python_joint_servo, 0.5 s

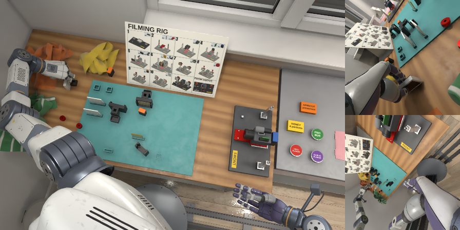R joints 39 64 -60 111 -58 65 -100, 365 -129 278, -47 88 4, 19 15 -97, 96, tips 15 -12 123, 21 106 124, 4 106 125, -13 107 122, -28 104 102. L joints -29 52 40 41 103 -79 -129, 184 723 50, 15 14 -98, -68 74 0, 8, tips 15 -34 124, 23 -57 125, 7 -57 125, -10 -41 58, -21 -40 53. Torso joints 904. Base. Camera 184 -4 1139, 21 23 -95, 74 -67 0
right.servo_j([0.679, 1.124, -1.042, 1.938, -1.012, 1.131, -1.746])
right.gripper.move(0.096)
right.move_thumb(0.015, -0.012, 0.123)
right.move_index(0.021, 0.106, 0.124)
right.move_middle(0.004, 0.106, 0.125)
right.move_ring(-0.013, 0.107, 0.122)
right.move_little(-0.028, 0.104, 0.102)
left.servo_j([-0.498, 0.916, 0.705, 0.715, 1.791, -1.379, -2.244])
left.gripper.move(0.008)
left.move_thumb(0.015, -0.034, 0.124)
left.move_index(0.023, -0.057, 0.125)
left.move_middle(0.007, -0.057, 0.125)
left.move_ring(-0.010, -0.041, 0.058)
left.move_little(-0.021, -0.040, 0.053)
torso.move(0.904)
base.move(0.000, 0.000, 0.000)

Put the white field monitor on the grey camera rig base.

right.servo_j([0.680, 1.122, -1.042, 1.937, -1.013, 1.132, -1.744])
left.servo_j([-0.649, 0.914, 0.833, 0.893, 1.810, -1.403, -2.125])
left.gripper.move(0.000)
left.move_thumb(0.016, -0.049, 0.119)
left.move_index(0.022, -0.048, 0.122)
left.move_middle(0.006, -0.050, 0.121)
left.move_ring(-0.010, -0.042, 0.056)
left.move_little(-0.021, -0.040, 0.052)
